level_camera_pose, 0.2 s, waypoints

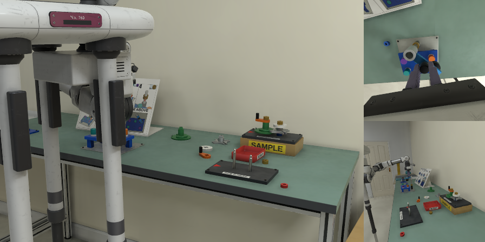R -258 294 1748, 0 100 0, 94 0 -35, 21. Base. Camera 500, 0 21 98, 100 -1 0
R436574687500600500594500465021 B500500500

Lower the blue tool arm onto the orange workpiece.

R436574687500600500594500465001
